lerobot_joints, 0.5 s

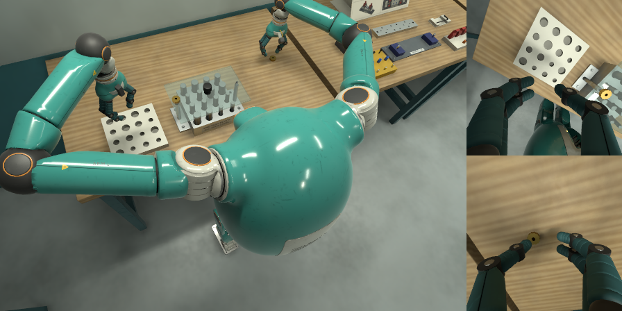R joints 75 60 -63 76 86 -89 -46, 541 -317 931, 0 0 -100, 22 98 0, 40, tips 0 -29 146, 12 28 146, -12 28 146. L joints 78 96 -56 119 -73 94 -16, 355 349 1072, 1 0 -100, 49 -87 1, 32, tips 0 25 146, 12 -24 146, -12 -24 147. Torso joints 487. Base. Camera -211 302 1771, 37 -26 -89, -43 -90 8
{"right_j1.pos": 74.9, "right_j2.pos": 60.0, "right_j3.pos": -62.8, "right_j4.pos": 76.1, "right_j5.pos": 86.4, "right_j6.pos": -89.0, "right_j7.pos": -46.4, "right_grip.pos": 31, "right_thumb_x.pos": 0.0, "right_thumb_y.pos": -28.9, "right_thumb_z.pos": 145.6, "right_index_x.pos": 11.5, "right_index_y.pos": 27.8, "right_index_z.pos": 146.4, "right_middle_x.pos": -11.5, "right_middle_y.pos": 27.6, "right_middle_z.pos": 146.3, "left_j1.pos": 78.3, "left_j2.pos": 96.0, "left_j3.pos": -55.6, "left_j4.pos": 119.2, "left_j5.pos": -72.6, "left_j6.pos": 93.9, "left_j7.pos": -16.2, "left_grip.pos": 25, "left_thumb_x.pos": 0.0, "left_thumb_y.pos": 25.1, "left_thumb_z.pos": 145.5, "left_index_x.pos": 11.5, "left_index_y.pos": -23.9, "left_index_z.pos": 146.3, "left_middle_x.pos": -11.5, "left_middle_y.pos": -23.7, "left_middle_z.pos": 146.8, "t1.pos": 487.2, "forward.pos": 0.0, "left.pos": 0.0, "turn_left.pos": 0.0}

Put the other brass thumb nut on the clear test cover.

{"right_j1.pos": 72.3, "right_j2.pos": 59.6, "right_j3.pos": -64.0, "right_j4.pos": 70.4, "right_j5.pos": 85.3, "right_j6.pos": -84.9, "right_j7.pos": -62.9, "right_grip.pos": 32, "right_thumb_x.pos": 0.0, "right_thumb_y.pos": -29.5, "right_thumb_z.pos": 145.6, "right_index_x.pos": 11.5, "right_index_y.pos": 27.9, "right_index_z.pos": 146.3, "right_middle_x.pos": -11.5, "right_middle_y.pos": 27.7, "right_middle_z.pos": 146.2, "left_j1.pos": 78.3, "left_j2.pos": 95.9, "left_j3.pos": -55.7, "left_j4.pos": 119.2, "left_j5.pos": -72.6, "left_j6.pos": 93.9, "left_j7.pos": -16.2, "left_grip.pos": 26, "left_thumb_x.pos": 0.0, "left_thumb_y.pos": 25.4, "left_thumb_z.pos": 145.5, "left_index_x.pos": 11.5, "left_index_y.pos": -23.7, "left_index_z.pos": 146.4, "left_middle_x.pos": -11.5, "left_middle_y.pos": -23.8, "left_middle_z.pos": 146.7, "t1.pos": 487.0, "forward.pos": -0.1, "left.pos": 0.0, "turn_left.pos": 0.0}
